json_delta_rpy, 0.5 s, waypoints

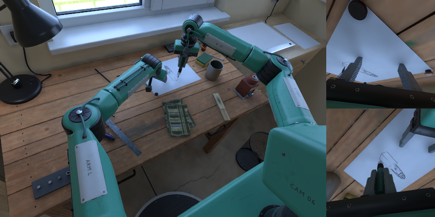R 704 -304 101, 0 0 -100, 51 86 0, 14. L 737 -193 18, 35 -44 -83, 79 62 0, 79. Base. Camera 158 205 699, 46 -39 -80, -48 -87 14

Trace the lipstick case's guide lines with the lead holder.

{"right": {"position": {"x": 0.3, "y": -0.1, "z": 3.1}, "grip": 0.00}, "left": {"position": {"x": 0.1, "y": 0.4, "z": -5.2}, "rotation": {"roll": 0.3, "pitch": 0.3, "yaw": 0.0}}, "base": {"forward": -0.1, "left": 0.0, "turn_left": 0.0}}
